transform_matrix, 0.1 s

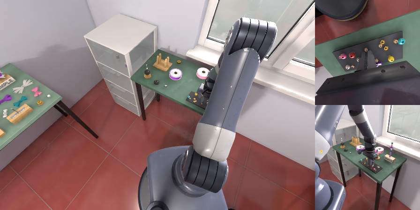R 461 -195 21, 0 0 -100, 62 78 0, 6. Base. Camera 10 145 755, 53 -6 -85, -11 -99 0
matrix: -0.781 0.624 -0.002 0.461 0.624 0.781 -0.004 -0.195 -0.001 -0.004 -1.000 0.021; gripper: 0.006
base: 0.000 0.000 0.000

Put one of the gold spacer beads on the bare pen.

matrix: -0.781 0.624 -0.001 0.461 0.624 0.781 -0.004 -0.195 -0.001 -0.004 -1.000 0.021; gripper: 0.007
